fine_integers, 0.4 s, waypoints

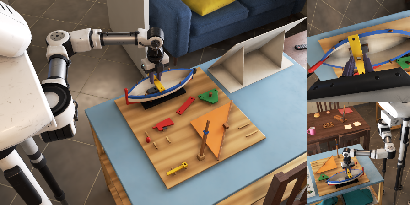R 693 209 130, 0 1 -100, 100 0 0, 25. Base. Camera 243 -633 1073, 30 58 -76, 88 -47 -1
69322,20866,12963,-22150,-22195,-45,2475,0,0,0

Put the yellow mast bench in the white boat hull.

69339,20867,12215,-22155,-22199,-53,1367,7,-11,2
